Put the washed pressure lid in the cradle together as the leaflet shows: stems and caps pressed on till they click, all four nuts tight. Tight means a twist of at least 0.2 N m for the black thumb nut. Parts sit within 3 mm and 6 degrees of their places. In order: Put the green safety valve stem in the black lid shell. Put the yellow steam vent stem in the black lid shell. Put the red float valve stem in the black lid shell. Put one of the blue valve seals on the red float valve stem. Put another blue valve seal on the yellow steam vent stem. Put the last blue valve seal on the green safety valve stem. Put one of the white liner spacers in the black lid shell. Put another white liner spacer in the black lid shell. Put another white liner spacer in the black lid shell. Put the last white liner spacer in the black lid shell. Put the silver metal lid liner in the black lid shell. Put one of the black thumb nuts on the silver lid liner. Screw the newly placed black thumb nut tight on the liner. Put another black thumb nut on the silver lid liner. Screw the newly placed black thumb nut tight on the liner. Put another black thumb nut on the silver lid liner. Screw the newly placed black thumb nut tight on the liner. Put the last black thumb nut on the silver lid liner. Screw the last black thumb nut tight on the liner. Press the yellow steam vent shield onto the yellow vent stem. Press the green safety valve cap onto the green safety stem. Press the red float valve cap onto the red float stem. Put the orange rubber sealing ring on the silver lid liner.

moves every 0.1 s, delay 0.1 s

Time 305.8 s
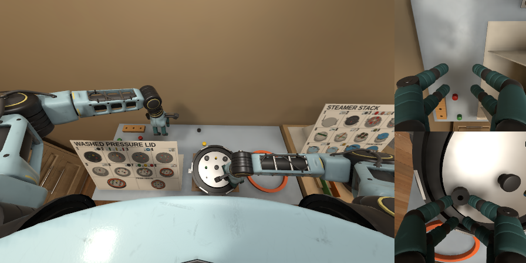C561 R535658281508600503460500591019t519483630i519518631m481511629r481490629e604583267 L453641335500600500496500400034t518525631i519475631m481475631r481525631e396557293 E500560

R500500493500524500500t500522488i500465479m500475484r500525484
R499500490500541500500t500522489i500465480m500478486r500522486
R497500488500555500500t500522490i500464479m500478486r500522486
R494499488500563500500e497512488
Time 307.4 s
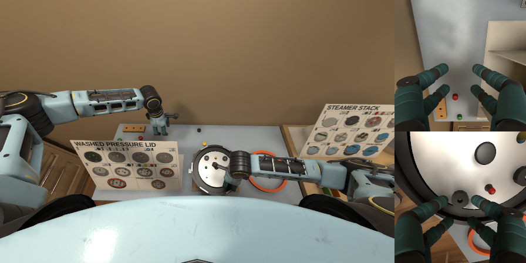C561 R534657277508600498527500596032t519475631i519524631m481520630r481481630e603588263 L453641335500600500496500400034t518525631i519475631m481475631r481525631e396557293 E500560

R500500507500443500500t500504500m500497501
R500500502500479500500t500505500i500499500m500497501r500503501
R501500496500519500500t500505500i500501500
R500501491500551500500t500503499i500494498m500495498r500506498
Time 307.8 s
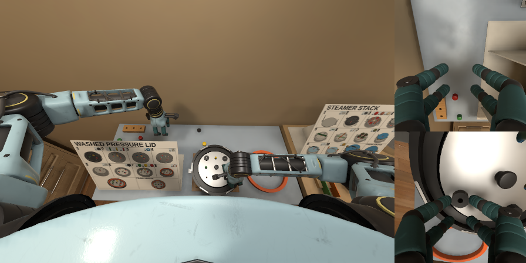C561 R534657280508600502475500597023t518481631i519520631m481517631r481483631e603584267 L453641335500600500496500400034t518525631i519475631m481475631r481525631e396557293 E500560

R499501489500566500500t500512495i500479492m500481491r500519491e499512486
R497500489500572500500t500520490i500467484m500470483r500530483e499512486
R495500490500572500500t500517493i500473488m500479489r500521488e499511485
R494500491500569500500t500505499i500491497m500499500r500501500e498511484
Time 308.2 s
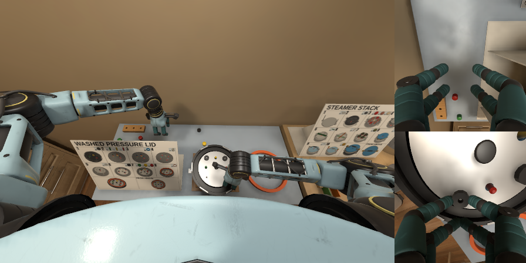C561 R534657276507600496550500587019t518483630i519518630m481505626r481495627e603587263 L453641335500600500496500400034t518525631i519475631m481475631r481525631e396557293 E500560

R494500493500558500500t500498500i500503500m500509503r500491503e498509486
R498499497500521500500t500496500i500505500m500511503r500489503
R503498501500481500500t500495500i500506500m500511502r500489502
R506498505501449500500
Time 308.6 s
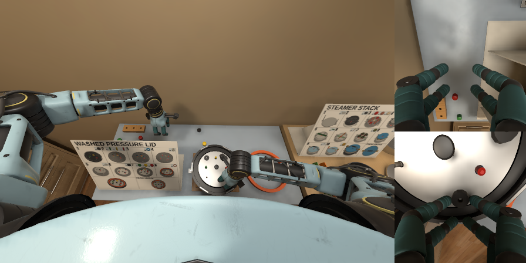C561 R532657275504600492587500550026t518480630i519522631m481513629r481487629e602590258 L453641335500600500496500400034t518525631i519475631m481475631r481525631e396557293 E500560

R506498506500434500500i500501500m500507501r500493501
R505499508500429500500m500506501r500494501e501487519
R503499509500428500500t500504500i500496500m500499501r500501501e501486519
R502500509500431500500e501486517
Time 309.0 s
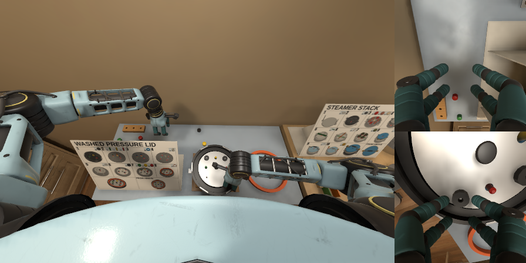C561 R534657277508600498527500596031t518477631i519524631m481521630r481479630e603587263 L453641335500600500496500400034t518525631i519475631m481475631r481525631e396557293 E500560

R501501508500442500500i500496501e500489513
R500501502500479500500t500504500i500496500m500496500r500503500
R500501496500519500500t500503499i500495498m500495498r500505498
R500501491500551500500t500512496i500481493m500482493r500518493
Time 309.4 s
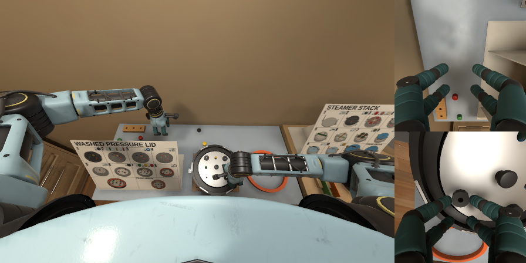C561 R535657280508600502475500597024t518481631i519521631m481517631r481483631e603584267 L453641335500600500496500400034t518525631i519475631m481475631r481525631e396557293 E500560

R499501489500566500500t501519492i500471486m500473486r500528486
R497500489500572500500t501523489i500466481m500472483r500529482e498512485
R495500489500572500500t500517493i500474488m500483490r500517490e498511485
R494500491500569500500t500505498i500491497m500495497r500505497e498510486
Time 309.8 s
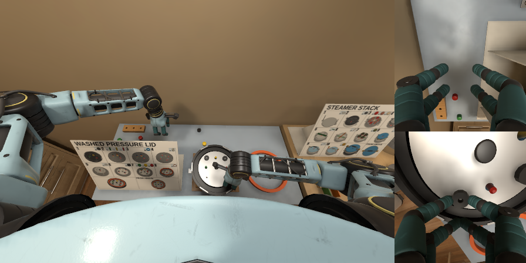C561 R534657276507600496550500587019t519483630i519518630m481505626r481495626e603588262 L453641335500600500496500400034t518525631i519475631m481475631r481525631e396557293 E500560

R493499493500561500500t499498500i500502500m500502500r500497500
R495499495500541500500t500496500i500504500m500504501r500495501
R498500497500521500500t500496500i500505500m500505501r500495501
hold
